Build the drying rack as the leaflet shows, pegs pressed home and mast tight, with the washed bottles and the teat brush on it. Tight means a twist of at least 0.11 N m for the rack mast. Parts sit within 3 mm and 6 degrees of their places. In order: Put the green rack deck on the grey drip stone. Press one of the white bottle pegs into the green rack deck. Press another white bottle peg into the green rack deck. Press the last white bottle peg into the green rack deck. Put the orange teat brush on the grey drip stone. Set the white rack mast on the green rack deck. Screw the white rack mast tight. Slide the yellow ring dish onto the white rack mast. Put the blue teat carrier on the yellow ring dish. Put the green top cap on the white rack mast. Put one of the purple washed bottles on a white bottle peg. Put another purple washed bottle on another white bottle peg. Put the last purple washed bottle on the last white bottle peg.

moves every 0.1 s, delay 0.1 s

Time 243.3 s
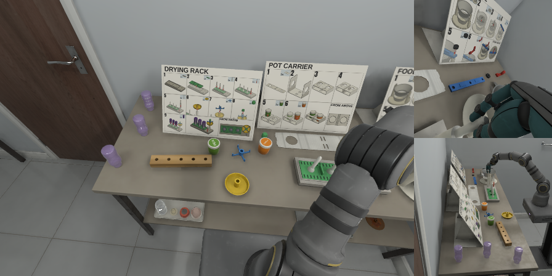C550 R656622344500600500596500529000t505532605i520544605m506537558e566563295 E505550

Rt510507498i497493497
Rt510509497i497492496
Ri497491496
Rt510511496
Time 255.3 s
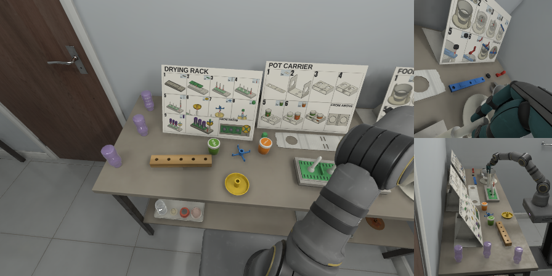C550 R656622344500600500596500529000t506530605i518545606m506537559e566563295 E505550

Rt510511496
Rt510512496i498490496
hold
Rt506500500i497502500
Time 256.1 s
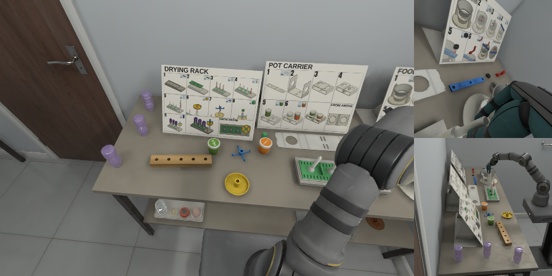C550 R656622344500600500596500529007t513525605i513551606m506537559e566563295 E505550

Rt491502500i509498500
Rt490505500i509495500
Rt494506499i505494499
Rt502509499i500492498
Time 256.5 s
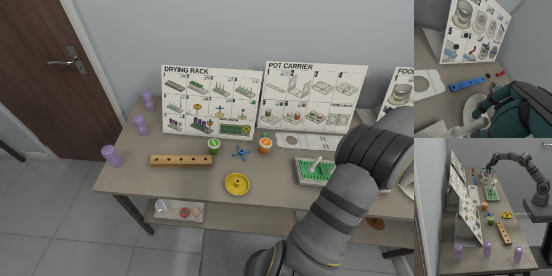C550 R656622344500600500596500529003t503527605i523549606m506537559e566563295 E505550

Rt508511498i495489497
Rt510511498i494489496
Rt509505499i496493498
Rt509505499i498494498
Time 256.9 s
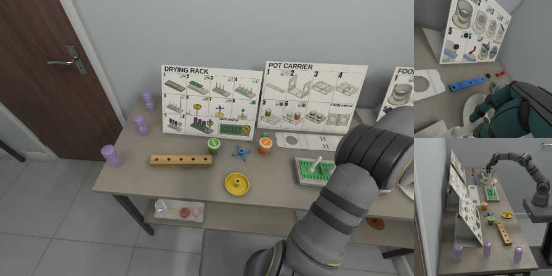C550 R656622344500600500596500529000t506534604i519543605m506537559e566563295 E505550

hold
Rt509507498i498493497
Rt509508497i497492496
hold
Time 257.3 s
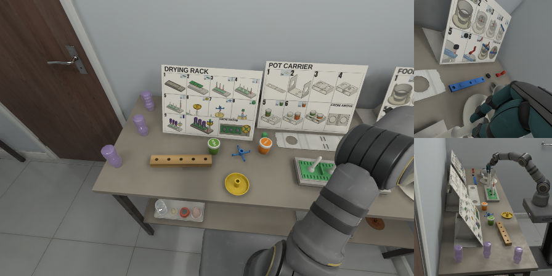C550 R656622344500600500596500529000t508533605i519544605m506537559e566563295 E505550

Ri497491496
Rt508510496
Rt508511496
Rt503497500i499503500
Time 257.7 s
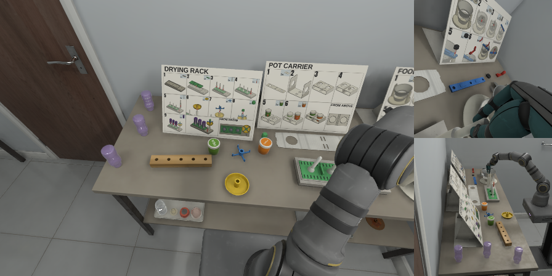C550 R656622344500600500596500529000t512530605i514546606m506537559e566563295 E505550

Rt501494500i499506500
Rt500494500i500506500
R500500500t496496500i503503500
Rt492500500i507500500
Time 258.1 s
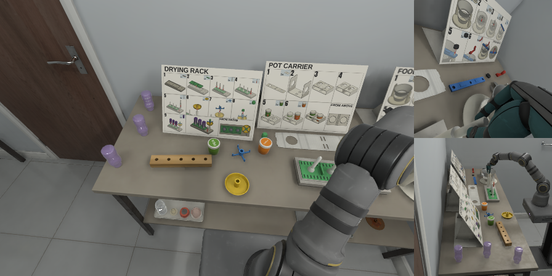C550 R656622344500600500596500529006t513525605i513552605m506537559e566563295 E505550

Rt490504500i510496500
Rt492506500i507495500
Rt499507500i502493499
Rt506510499i497490498
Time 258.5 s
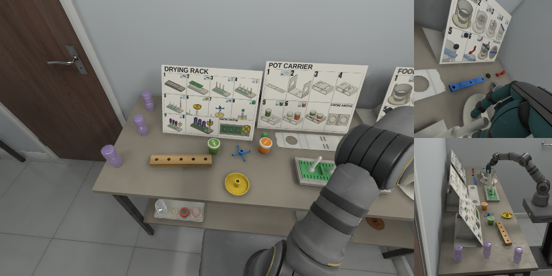C550 R656622344500600500596500529001t503528605i523548606m506537559e566563295 E505550

Rt510512498i495488496
Rt511507499i496492497
Ri496493497
Rt510507498i496493497
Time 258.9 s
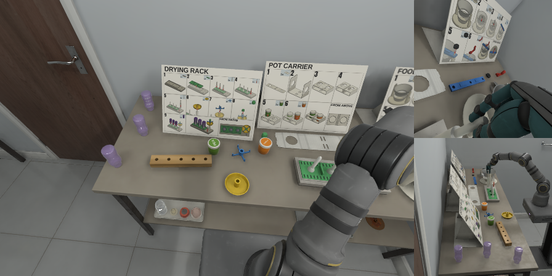C550 R656622344500600500596500529000t506531605i521544605m506537559e566563295 E505550

Rt510509498
Rt510510497i497492496
Ri497491496
Rt510511496
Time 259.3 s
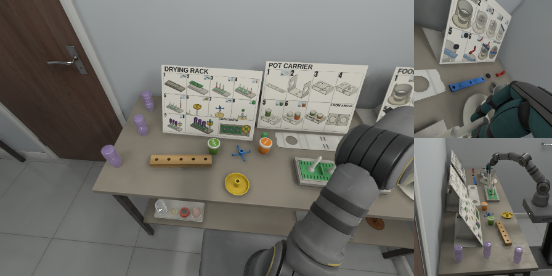C550 R656622344500600500596500529000t507530605i517546605m506537559e566563295 E505550

Rt510512496i498490496
hold
Rt505500500i498502500
Rt504497500i498505500
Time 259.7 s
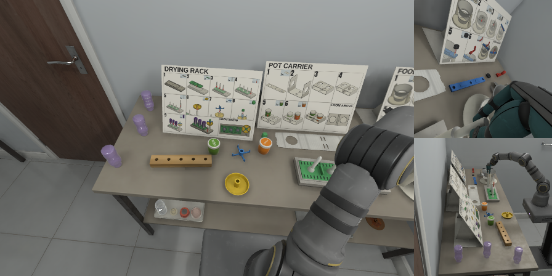C550 R656622344500600500596500529002t510528605i514547606m506537559e566563295 E505550

Rt504496500i499505500
Rt500497500i502504500
Rt494500500i506501500
Rt490503500i509498500
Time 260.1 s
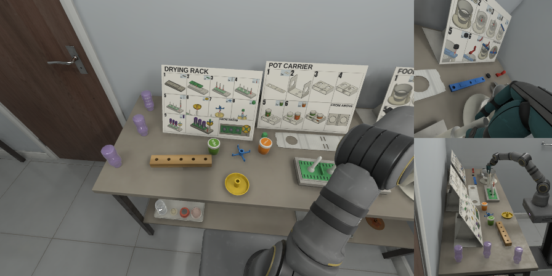C550 R656622344500600500596500529007t512524605i514552606m506537559e566563295 E505550

Rt490505500i508495500
Rt496507499i504494499
Rt503509499i498491498
Rt509512498i495489497
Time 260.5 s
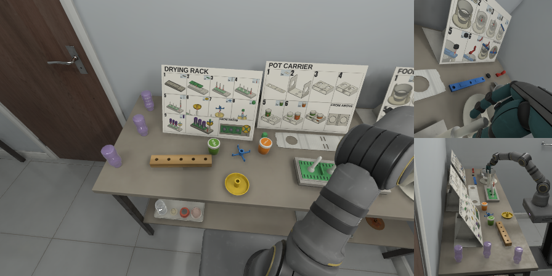C550 R656622344500600500596500529000t503531605i522545605m506537559e566563295 E505550

Rt510511498i495489497
Rt510507499i496493498
Rt510507498i497493497
hold
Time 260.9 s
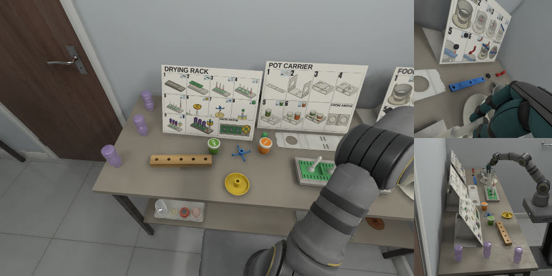C550 R656622344500600500596500529000t506531605i519545606m506537559e566563295 E505550

Rt510509497i498492496
Rt510510497
Rt510511496i497491495
Rt510512496i498490496
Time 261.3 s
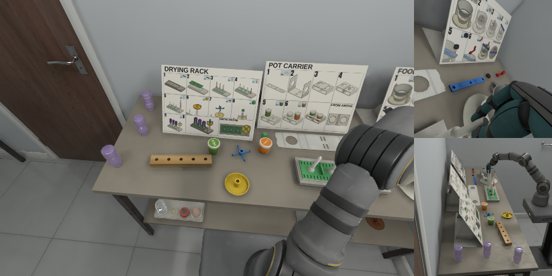C550 R656622344500600500596500529000t507530605i518545605m506537559e566563295 E505550

hold
Ri500490496
Rt505498500i498503500
Rt504495500i498506500
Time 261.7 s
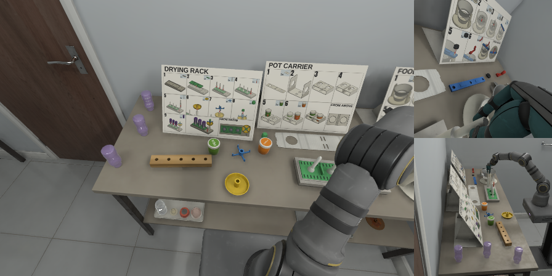C550 R656622344500600500596500529001t510528605i514547606m506537559e566563295 E505550

Rt502496500i500505500
Rt496498500i504503500
Rt492502500i508499500
Rt490505500i509496500
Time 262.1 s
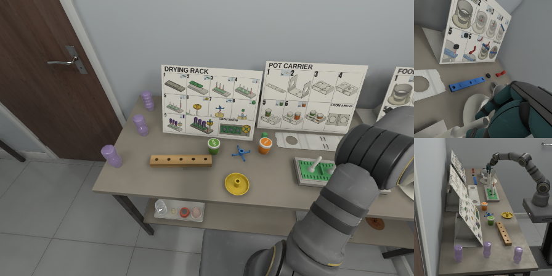C550 R656622344500600500596500529008t510524605i516552606m506537559e566563295 E505550

Rt493506500i506494500
Rt500508499i501493499
Rt507511498i496490497
Rt510512498i494488496
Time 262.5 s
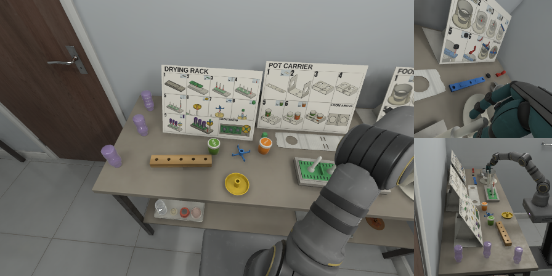C550 R656622344500600500596500529000t504531605i522545605m506537559e566563295 E505550

R500500501t511507499i496493498
hold
Ri498493497
Rt510509497i497492496
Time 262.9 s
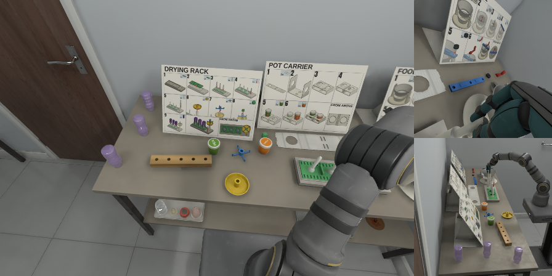C550 R657622344500600500596500529000t506531605i519545606m506537559e566563295 E505550

hold
Rt510510496
Rt510512496i498491496
Rt510512496
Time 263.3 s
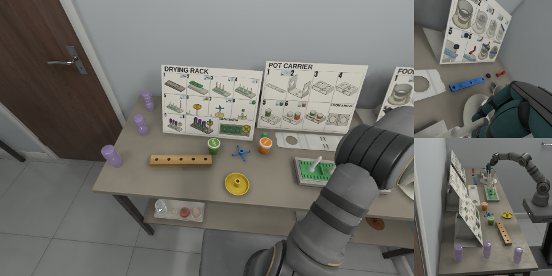C550 R656622344500600500596500529000t507530605i517546605m506537559e566563295 E505550

Ri499490496
Rt506499500i499502500
Rt505496500i499505500
Ri500505500
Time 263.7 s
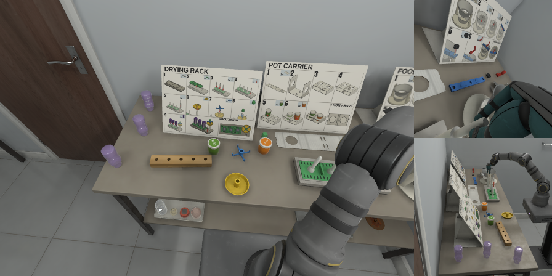C550 R656623344500600500596500529004t511526605i513549605m506537559e566563295 E505550

Rt499498500i503503500
R500500500t493500500i507501500
Rt490503500i509497500
Rt491505500i508495500
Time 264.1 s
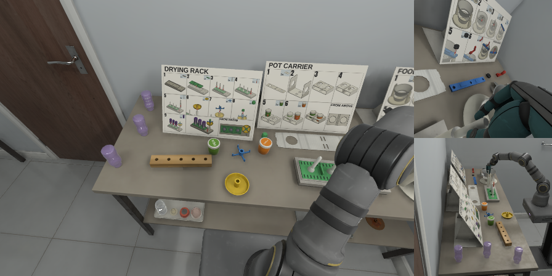C550 R656623344500600500596500529007t509525605i518552605m506537559e566563295 E505550

Rt497507500i503494500
Rt504510499i497491498
Rt509512498i494488496
Rt511508499i495491497
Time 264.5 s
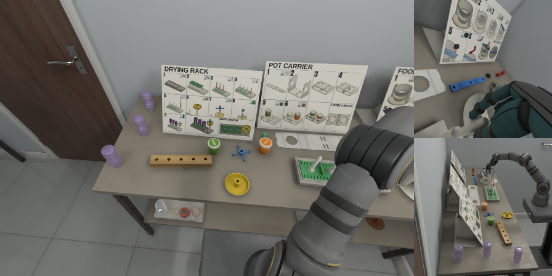C550 R656623344500600500596500529000t504532605i521544605m506537559e566563295 E505550

Ri497493498
Rt510507498i497493497
Rt510508497
Rt510509497i497492496
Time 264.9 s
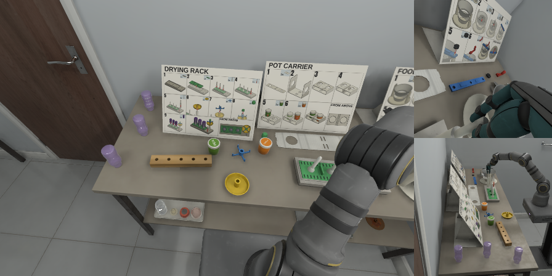C550 R656623344500600500596500529000t506531605i519544606m506537559e566563295 E505550

Rt510510497
Rt510511496i498491496
Rt509512496i498490496
Rt508513496
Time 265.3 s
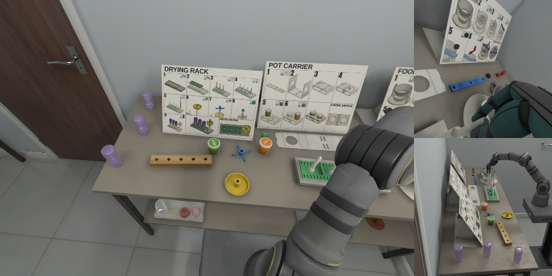C550 R656623344500600500596500529000t509529605i515546606m506537559e566563295 E505550

Rt504500500i498502500
Rt503498500i499504500
Rt502496500i499505500
Rt500497500i501504500
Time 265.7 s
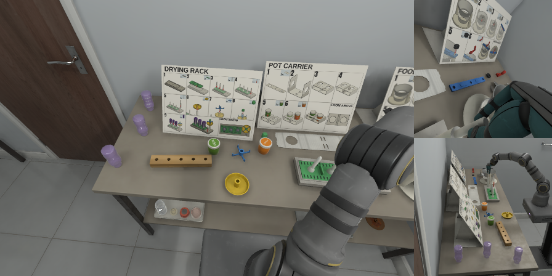C550 R656623344500600500596500529005t513526605i513550606m506537559e566563295 E505550

Rt495499500i505502500
Rt491502500i509498500
Rt490505500i509495500
Rt494506499i505494499
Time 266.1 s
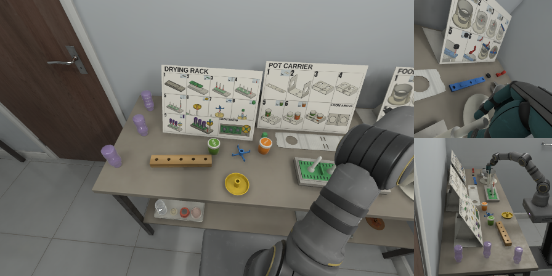C550 R656623344500600500596500529006t506525605i520551606m506537559e566563295 E505550

Rt502509499i500492499
R500500500t508511498i495489497
Rt510511498i494489496
Rt510507499i496493497
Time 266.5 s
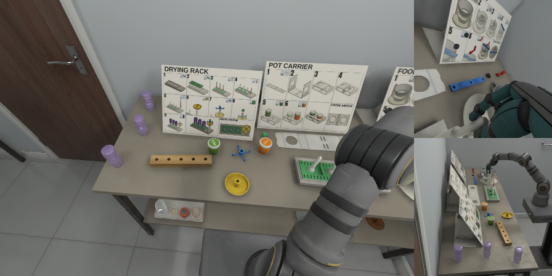C550 R656623344500600500596500529000t505532605i520544605m506537559e566563295 E505550

Rt510507499
Rt511508498i498493497
hold
Rt510510497i497492496
